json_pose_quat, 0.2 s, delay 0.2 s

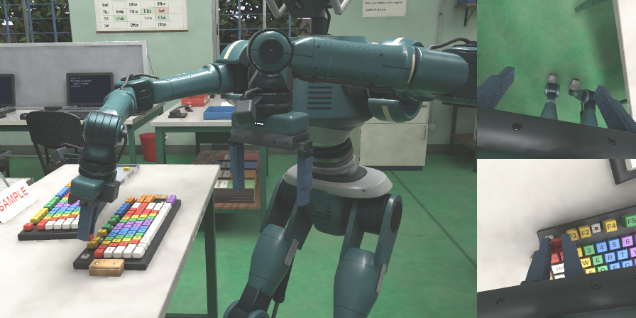R 599 -179 866, 14 -21 -97, -84 -54 0, 16. L 509 193 998, 0 0 -100, 0 -100 0, 110. Base. Camera 1074 595 1224, -75 -61 -25, -63 78 -2
{"right": {"position": [0.599, -0.179, 0.866], "rotation": [0.061, 0.871, -0.475, 0.112], "gripper": 0.016}, "left": {"position": [0.509, 0.193, 0.998], "rotation": [0.000, -1.000, -0.001, 0.000], "gripper": 0.110}, "base": [0.000, 0.000, 0.000]}

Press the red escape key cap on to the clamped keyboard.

{"right": {"position": [0.610, -0.168, 0.858], "rotation": [0.057, 0.880, -0.458, 0.117], "gripper": 0.011}}
